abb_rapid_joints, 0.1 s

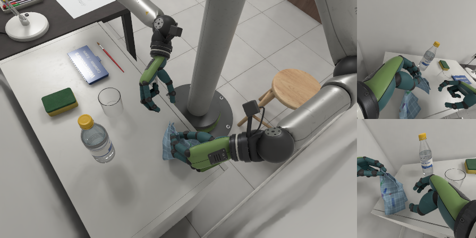R joints 49 14 -85 100 -1 -56 129, 489 177 97, 13 77 -63, 98 -18 -1, 41, tips 15 19 124, 24 75 126, 6 74 125, -10 40 66, -21 39 60. L joints 17 55 -17 89 108 -50 8, 556 303 158, -4 -83 -55, -100 4 0, 0, tips 15 -43 122, 23 -57 125, 6 -54 124, -10 -43 56, -22 -42 51. Camera 749 451 684, -38 -31 -87, -71 70 6
T_ROB_R: MoveAbsJ [48.9,13.8,-85.3,100.4,-0.9,-56.2,129.1], vmax, fine, tool0;
T_ROB_R: g_MoveTo 40.7;
T_ROB_R: Set_thumb [14.6,18.9,124.2];
T_ROB_R: Set_index [24.0,74.7,125.6];
T_ROB_R: Set_middle [6.3,74.4,125.4];
T_ROB_R: Set_ring [-10.0,39.9,66.1];
T_ROB_R: Set_little [-21.3,38.6,60.0];
T_ROB_L: MoveAbsJ [17.2,55.0,-16.6,88.6,108.3,-49.9,7.5], vmax, fine, tool0;
T_ROB_L: g_MoveTo 0.0;
T_ROB_L: Set_thumb [15.4,-42.8,122.2];
T_ROB_L: Set_index [23.4,-56.6,124.8];
T_ROB_L: Set_middle [5.8,-54.3,123.6];
T_ROB_L: Set_ring [-10.1,-43.3,55.7];
T_ROB_L: Set_little [-21.8,-42.0,50.7];

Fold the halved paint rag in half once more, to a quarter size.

T_ROB_R: MoveAbsJ [54.4,13.0,-88.6,96.0,9.9,-49.3,120.8], vmax, fine, tool0;
T_ROB_R: g_MoveTo 40.6;
T_ROB_R: Set_thumb [14.5,18.3,124.4];
T_ROB_R: Set_middle [6.2,73.9,125.4];
T_ROB_R: Set_ring [-9.5,40.3,65.7];
T_ROB_R: Set_little [-21.0,38.6,60.0];
T_ROB_L: MoveAbsJ [17.2,55.0,-16.6,88.5,108.3,-49.9,7.5], vmax, fine, tool0;
T_ROB_L: Set_thumb [16.1,-50.7,119.3];
T_ROB_L: Set_index [22.3,-51.1,122.8];
T_ROB_L: Set_middle [5.6,-51.3,122.2];
T_ROB_L: Set_ring [-10.2,-43.5,55.6];
T_ROB_L: Set_little [-21.4,-41.9,50.6];
